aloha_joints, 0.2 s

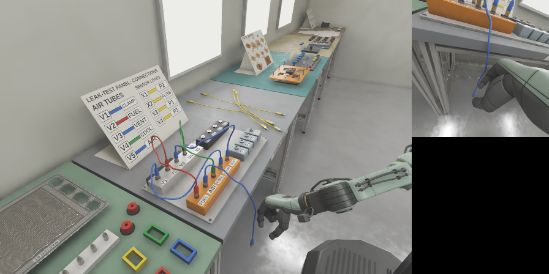R joints -51 -2 90 -35 -66 91, 458 310 738, 13 29 -95, 90 -43 -1, 16, tips 20 31 149, 20 81 150, 8 52 90, -13 48 80. Torso joints 692. Base. Camera 373 808 1410, 45 -70 -55, -85 -53 -2
[-0.885, -0.036, 1.577, -0.604, -1.151, 1.585, 0.14, 0.020, 0.031, 0.149, 0.020, 0.081, 0.150, 0.008, 0.052, 0.090, -0.013, 0.048, 0.080, 0.692, 0.000, 0.000, 0.000]

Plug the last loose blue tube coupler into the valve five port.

[-0.759, -0.090, 1.492, -0.553, -0.864, 1.514, 0.14, 0.020, 0.031, 0.149, 0.020, 0.082, 0.150, 0.008, 0.052, 0.089, -0.013, 0.048, 0.080, 0.692, 0.000, 0.000, 0.000]
